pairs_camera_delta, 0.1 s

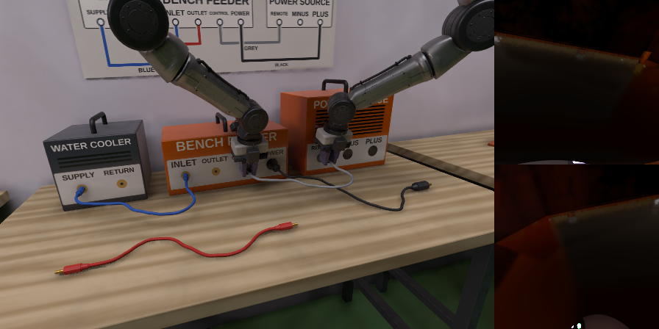R 257 -18 864, -4 81 58, 96 -12 23, 19. L 2 15 803, -4 81 58, 97 -12 23, 19. Base. Camera 351, -4 -94 -34

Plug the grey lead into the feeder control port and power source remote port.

R: position x=-1 y=-4 z=+6 rotation rx=+0.8 ry=+0.0 rz=+0.2 grip=-19 | L: position x=-1 y=-4 z=+5 rotation rx=+0.8 ry=+0.0 rz=+0.1 grip=-19 | base forward=+0 left=+0 turn_left=+0.0
